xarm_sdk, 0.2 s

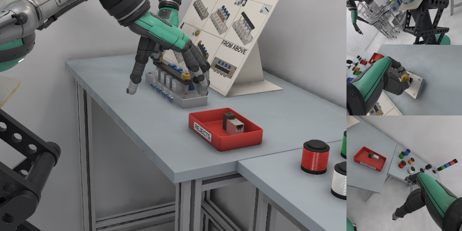R 410 -170 187, 0 0 -100, 99 17 0, 96, tips 15 -12 123, 21 106 124, 4 106 125, -13 107 122, -28 104 102. L 383 426 81, 0 0 -100, 24 97 0, 20, tips 14 -30 124, 19 -65 125, 8 -65 125, -10 -43 56, -22 -42 51. Camera 410 -1021 466, 1 93 -36, 100 -1 2
right.set_servo_cartesian([409.5, -170.1, 186.9, 179.9, -0.1, 99.8])
right.set_gripper_position(850)
right.move_thumb(14.9, -12.0, 123.1)
right.move_index(21.1, 105.6, 124.2)
right.move_middle(4.0, 106.3, 125.3)
right.move_ring(-12.5, 106.7, 121.6)
right.move_little(-28.2, 104.4, 102.2)
left.set_servo_cartesian([383.2, 425.6, 80.9, -179.9, -0.1, 166.0])
left.set_gripper_position(173)
left.move_thumb(14.4, -30.1, 123.9)
left.move_index(19.2, -64.5, 124.9)
left.move_middle(8.2, -64.6, 124.7)
left.move_ring(-10.1, -42.8, 56.0)
left.move_little(-21.8, -41.6, 50.9)

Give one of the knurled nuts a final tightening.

right.set_servo_cartesian([410.0, -170.2, 186.7, 179.9, -0.1, 99.8])
left.set_servo_cartesian([384.3, 425.9, 81.6, -179.9, -0.1, 160.0])
left.set_gripper_position(40)
left.move_thumb(16.9, -74.5, 98.9)
left.move_index(19.7, -39.7, 114.2)
left.move_middle(5.2, -43.6, 114.7)
left.move_ring(-10.3, -43.1, 55.9)
left.move_little(-21.3, -41.6, 50.8)
